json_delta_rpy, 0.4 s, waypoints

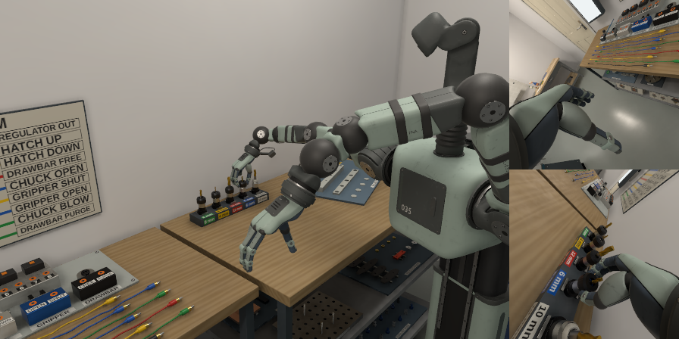R 285 -743 950, 1 0 -100, 100 8 1, 27, tips 13 20 104, 20 60 105, 5 59 104, -9 34 54. L 570 71 1155, 0 0 -100, -100 0 0, 81, tips 13 10 103, 18 -89 104, 3 -89 105, -11 -90 102. Base. Camera 872 690 1579, -38 -86 -35, -91 42 -3

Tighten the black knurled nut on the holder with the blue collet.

{"right": {"position": {"x": 0.2, "y": 1.8, "z": 1.1}, "rotation": {"roll": 0.2, "pitch": 0.2, "yaw": -19.8}, "grip": 0.14, "thumb": {"thumb_x": 1.4, "thumb_y": 13.0, "thumb_z": -3.0}, "index": {"index_x": -0.8, "index_y": -8.8, "index_z": -1.1}, "middle": {"middle_x": -0.3, "middle_y": -7.3, "middle_z": -1.7}, "ring": {"ring_x": 0.0, "ring_y": 0.0, "ring_z": -2.7}}, "left": {"position": {"x": -0.2, "y": 0.6, "z": 0.3}, "rotation": {"roll": -0.1, "pitch": 0.0, "yaw": 0.0}}, "base": {"forward": 0.1, "left": 0.1, "turn_left": 0.0}}
